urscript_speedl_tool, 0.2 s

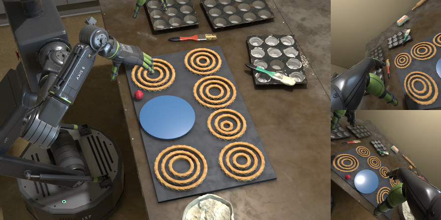R -110 1146 1096, 0 100 0, 92 0 39, 96, tips 15 -12 123, 21 106 124, 4 106 125, -13 107 122, -28 104 102. L -57 1190 1446, 0 100 0, -92 0 -39, 96, tips 15 12 123, 21 -106 124, 4 -106 125, -13 -107 122, -28 -104 102. Base. Camera 2288, 0 77 63, 100 0 0

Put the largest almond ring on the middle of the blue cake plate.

speedl(in_tool([-0.002, 0.001, 0.001, 0.00, 0.00, 0.00]), a=5) # right
rq_move(0) # right
set_thumb([0.000, 0.000, 0.000]) # right
set_index([0.000, 0.000, 0.000]) # right
set_middle([0.000, 0.000, 0.000]) # right
set_ring([0.000, 0.000, 0.000]) # right
set_little([0.000, 0.000, 0.000]) # right
speedl(in_tool([0.002, -0.001, 0.000, 0.00, 0.00, 0.00]), a=5) # left
rq_move(0) # left
set_thumb([0.000, 0.000, 0.000]) # left
set_index([0.000, 0.000, 0.000]) # left
set_middle([0.000, 0.000, 0.000]) # left
set_ring([0.000, 0.000, 0.000]) # left
set_little([0.000, 0.000, 0.000]) # left
set_base([-0.010, -0.224, -0.13])
